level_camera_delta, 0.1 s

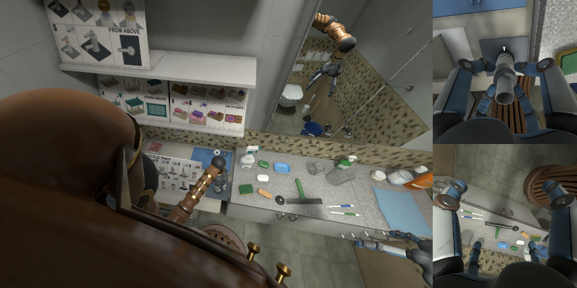R 615 644 -48, 0 100 0, -84 0 54, 195, tips 0 -110 179, 109 0 179, 0 109 179, -109 0 179. L 10 973 372, 0 100 0, 87 0 50, 62, tips 0 41 179, 41 0 179, 0 -40 179, -41 0 179. Base. Head 33 54. Camera 1122, 0 81 59, 100 0 0

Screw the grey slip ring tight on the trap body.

R500500500500500500500 L499499499500500500488t500492500i492500500m500508500r508500500 B500500500
